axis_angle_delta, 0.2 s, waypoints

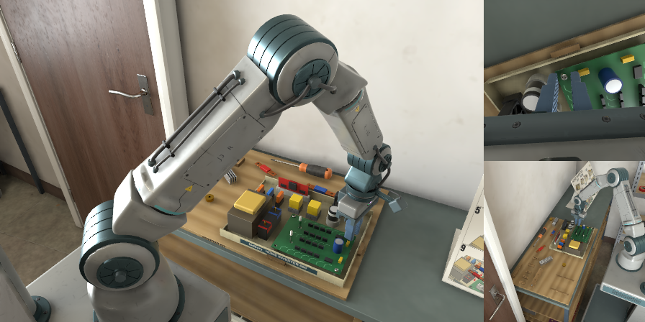R 499 -251 49, 0 0 -100, -99 17 0, 16. Base. Camera -158 -390 702, 67 47 -57, 56 -83 -2

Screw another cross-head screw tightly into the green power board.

position: 0.0 0.0 -0.2; rotation: 0.01 0.00 1.00 55.4; gripper: 1.5
base: 0.0 0.0 0.0
